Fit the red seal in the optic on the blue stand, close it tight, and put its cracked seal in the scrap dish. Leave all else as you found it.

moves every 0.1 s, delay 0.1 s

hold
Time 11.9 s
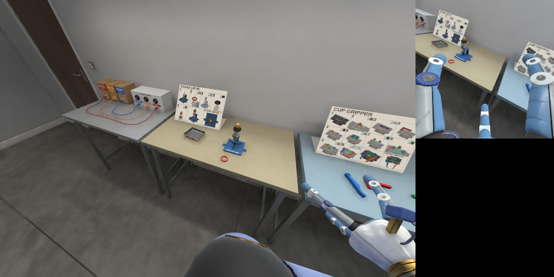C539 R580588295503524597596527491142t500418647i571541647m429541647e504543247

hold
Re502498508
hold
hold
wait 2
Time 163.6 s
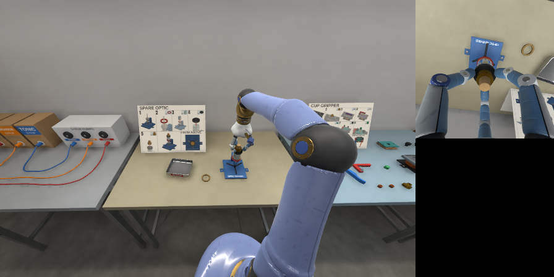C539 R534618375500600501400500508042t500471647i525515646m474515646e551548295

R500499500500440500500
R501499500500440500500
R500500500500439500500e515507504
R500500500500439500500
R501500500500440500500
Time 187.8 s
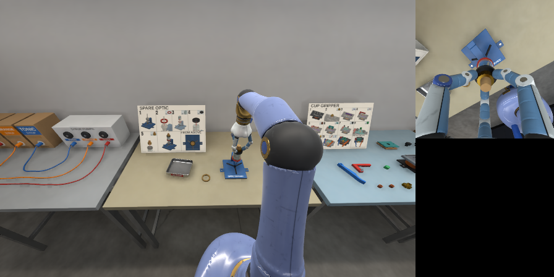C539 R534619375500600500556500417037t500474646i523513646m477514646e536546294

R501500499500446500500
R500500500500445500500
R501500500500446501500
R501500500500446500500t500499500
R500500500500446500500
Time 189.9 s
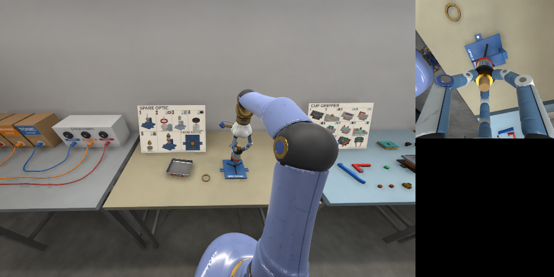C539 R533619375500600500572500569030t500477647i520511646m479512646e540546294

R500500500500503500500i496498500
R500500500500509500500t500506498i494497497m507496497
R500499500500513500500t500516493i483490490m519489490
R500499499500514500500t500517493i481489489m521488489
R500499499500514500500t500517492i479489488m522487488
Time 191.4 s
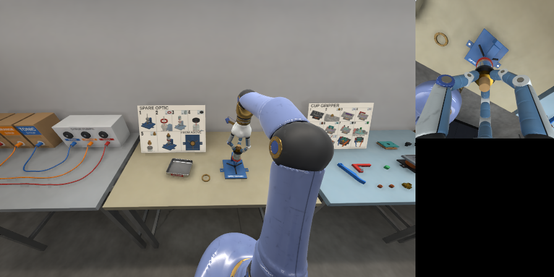C539 R534619375500600499599500512025t500480645i518509645m482512645e538546294

R500500500500512500500t500522488i470487481m526481482
R500499500500512500500t500524486i468486477m529479478
R500499500500512500500i468486478
R500499500500512500500
R500499500501512500500
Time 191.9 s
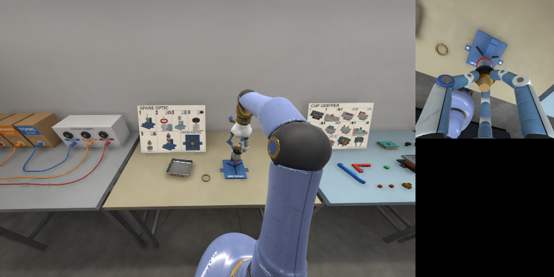C539 R534619375500600499600500490024t500480645i518508645m483512645e538546294

R500499500501511500500
R500499500500511500500
R500499500500511500500i467487478m528478479
R500499500500511500500
R500499500500511500500
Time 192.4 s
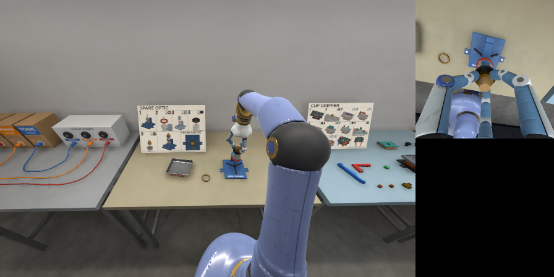C539 R534619375500600500596500471024t500480645i518508645m483513645e537546294

R500499501500511500500t501524487i467488478m527477478
R500499501500511500500
R500499501500510500500
R500499500500510500500e503500500
R500499500500510500500
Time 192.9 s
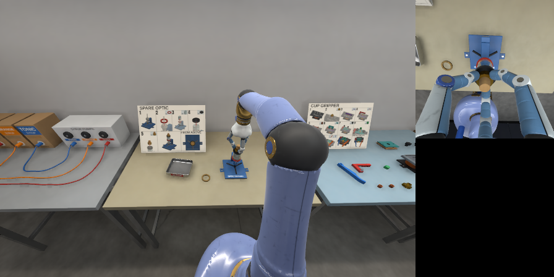C539 R534619375500600500589500454024t500480645i518508645m483513645e537546294

R500499500500510500500
R500499500500510500500t501523487i466489478m527476478
R500498500500508500500
hold
Rt501523487i466490478m526475478
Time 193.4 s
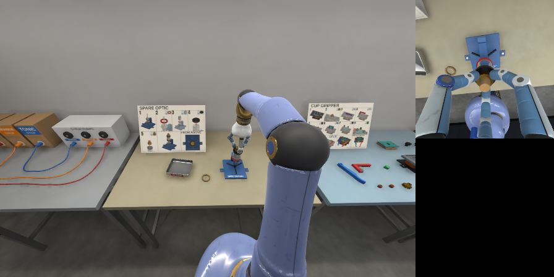C539 R534619375500600499581500441024t500480645i518508645m483513645e537546294

hold
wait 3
Rt501523487i465491478m526474478
R500497500
hold
Rt501523487m526474477
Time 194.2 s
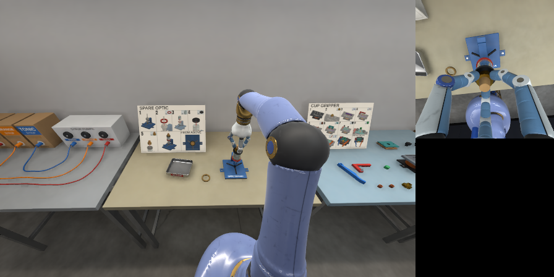C539 R534619375500600499581500441024t500480645i517510645m483512645e537546294

Rt501523487
R500498499500502500500t501523487
R499498500500505500500t501523487
R499498500500509500500t501524487
R499498500501510500500t501523487
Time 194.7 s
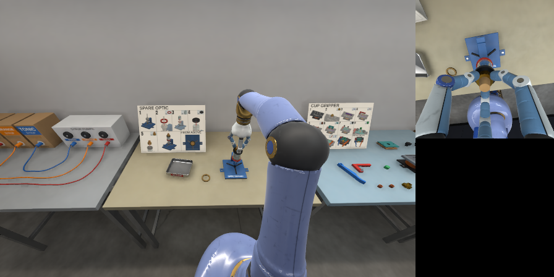C539 R534619375500600499577500436024t500480645i517510645m482511645e536546294

R499498500501510500500t501523487
R500498500500510500500t501523487
R500498500500509500500t501523487
R499498500500509500500t501523487
R499498500500509500500t501523487
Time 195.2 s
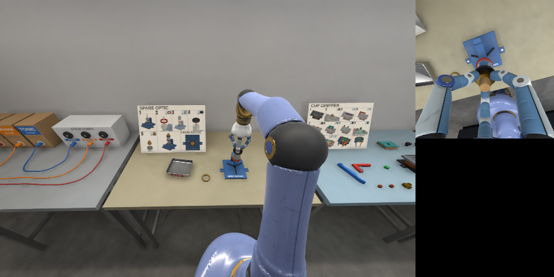C539 R534619375500600500567500425024t500480645i517510645m482511645e536546294

R499498500500509500500t501523487
R499498500500509500500t501523487
R499498500500509500500t501523487
R499498500500508501500t502523487
R499498500501508501500t502523487
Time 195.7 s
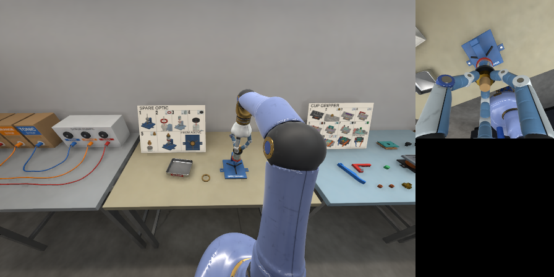C539 R534619375500600499556500417024t500480645i517510645m482512645e535546294

R499498500501507500500t502523487
R499498500500505500500t502523487i465490477m526474477
Rt502523487
Rt502523487
Rt502523487
Rt502519490i471492483m522478483
Rt502512496i477495489m516482489
Rt501486506i503506504m495499504
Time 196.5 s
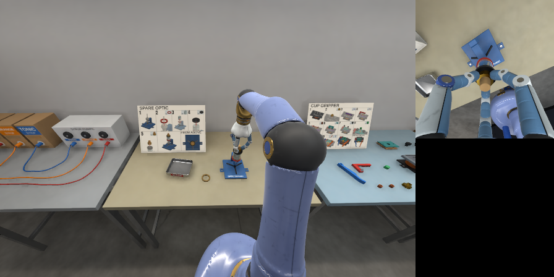C539 R534619375500600500551500414025t500480645i518509646m483512645e535546294

Rt500457507i526519507m470513507
Rt500445502i545527503m456523504
Rt500457497i546525497m461523499
Rt500478495i532516494m470518494
Rt500489497m483510495
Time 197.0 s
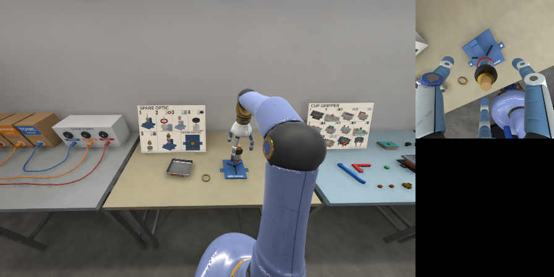C539 R534618375499600500550500414132t500424649i565538649m439535650e535546294

Rt500495499
Rt500496499
Rt500498499m499501499
R500498499t500503499i498499499m502499499
R500491499t500509499i493496499m507496499
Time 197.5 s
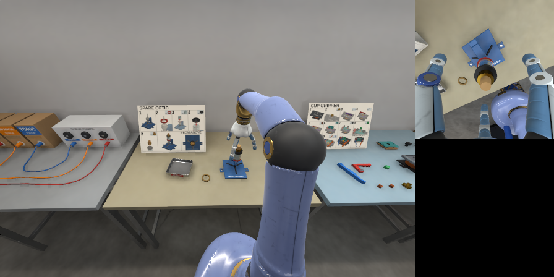C539 R534618375499600500550500414142t500419647i570540647m430540647e535546294

R499482499501499500500t500512500i490495500m510494500
R496475498503496501500t500511500i490495500m510494500
R490474496506492502500t500508500i490494500m510494500
R478483491509489503500t500506500i490494500m510494500
R465494486511487503500t500505500i490494500m510494500
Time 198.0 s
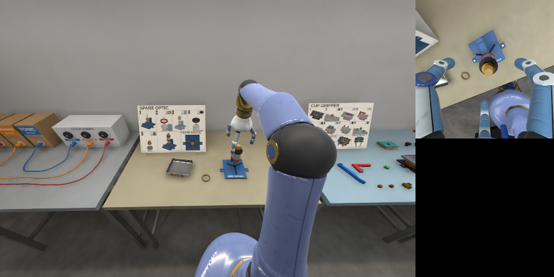C539 R529608373496600508559509420112t500434647i555532647m445531647e535542286

R457503484513485502500t500505500i490494500m510494500
R454510485514483502500t500506500i490494500m510494500
R456517484514482501500t500508500i490494500m510494500
R459524484514482500500t500509500i490494497m510494497
R464532485513483499500t500509500i490494493m511494493
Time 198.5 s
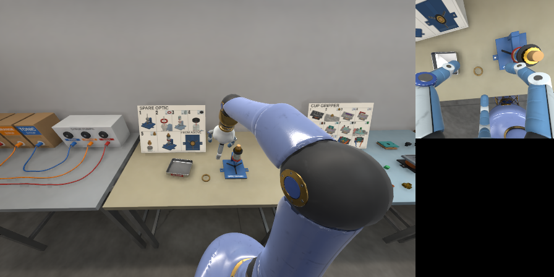C539 R506615365489595530580527446082t500445647i540523646m460523646e532538269

R469540487511483498500t500509500i491495491m509495491
R475545490508483496500t500508499i495498494m505498494
R482548493505483495500t500511494i498499497m502499497
R488547498503485495500t500511492
R493544501502487494500t500508500i491494496m509495496
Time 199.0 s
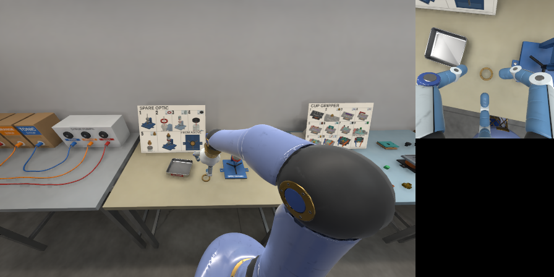C539 R494638361485591538594526476058t500461642i531518638m469518638e530539272

R497535500501488495500t500499500i500500499m500500499
R500525499501490496500t500501496
R501513499501494498500t500507494i495498498m505497498
Rt500501497i502501501m498501501
Rt500499499
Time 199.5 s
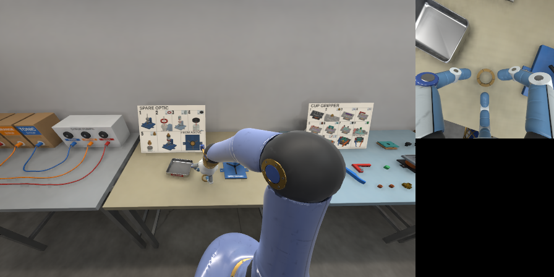C539 R493649361485591538597520490047t500467638i526515636m474515635e529540280

Rm495503502
hold
Ri501501500
R501501500
hold
hold
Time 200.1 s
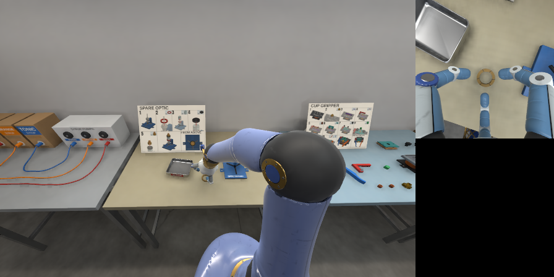C539 R493649361485591538597521490056t500464638i531518637m469518637e529540280

R500500500
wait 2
R500504500495500498500
R500509500488500496500
R500512502484500494500
R501512502482500493500
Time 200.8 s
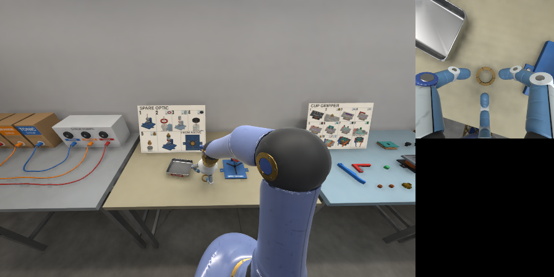C539 R493653361490596525598514488056t500464638i531518637m469518637e527543287

R501512501482500493500
R501512501483500493500
R501511501488500495500e498514525
R501511500494500498500
R501511500
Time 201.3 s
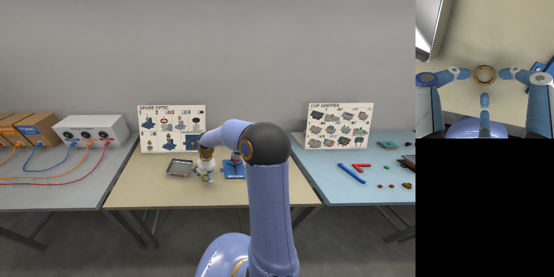C539 R494659360500600500599500486056t500464638i531518637m469518637e525550301

R500510499
R500507500
R500502500500500500500
hold
hold
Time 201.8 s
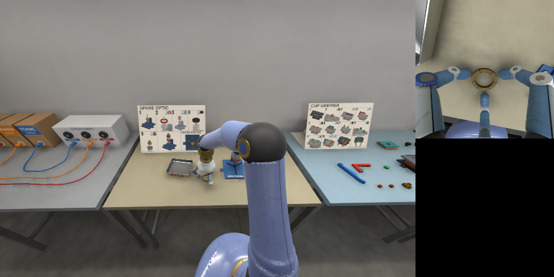C539 R494662360500600500599500486056t500464637i531518637m469518637e525551302

R499503501t500506495i496497495m505497495
R498505501t500512495i491494495m510494495
R498506501i490494496m510494496
R499505500i492496499m508496499
Rt500494504i498499499m502499499
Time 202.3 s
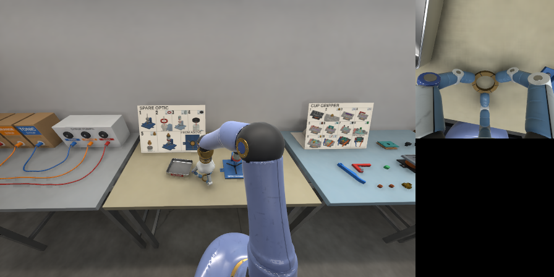C539 R493663361500600500599500486041t500473633i525514633m475514633e524551304

Rt500496502i495497497m505497497
Rt500497502
R500504500
hold
hold
hold
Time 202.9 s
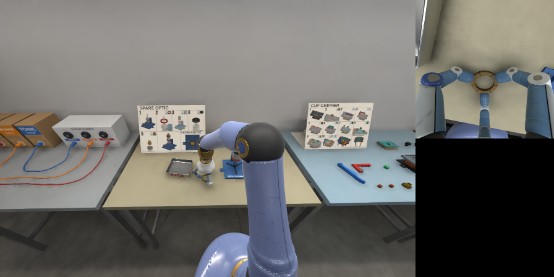C539 R493663361499600500599501486041t500471633i525514632m476513632e524551303

hold
R500501500
R500498500
R500496501i496498499m504498499
R500494501t500501500i498499499m503499499
R500491500i499499500m501499500
R500488499t500506495i495497500m505497500
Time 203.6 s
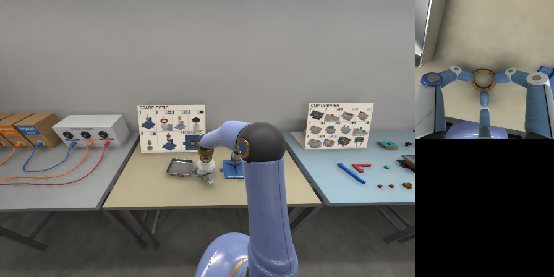C539 R494661361500600500599500486039t500469635i523513631m478512632e525551302

R499484499t500504496i493497498m506497498
R499482500m507496498
R499488500t500503498i493496496
hold
R500500500m507496496
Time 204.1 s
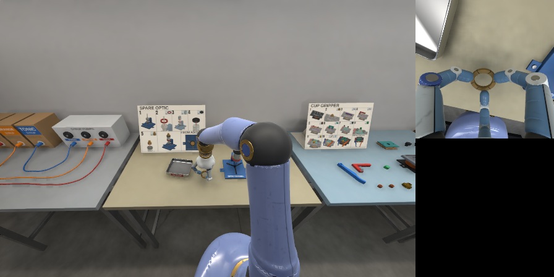C539 R493654361500600500599500486039t500469633i523512633m478512633e525549299

hold
R500498500500499500500
R498491502501494500500
R493483504503488501500
R481479508504484502500
R469478514505480503500
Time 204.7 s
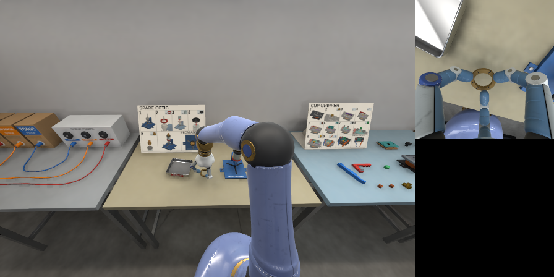C539 R491650362499600502600502498039t500469633i523512633m478512633e525548297

R461483519506477502500
R458489522507476502500
R456494522508476502500
R454496522508476501500
R456497520508477501500
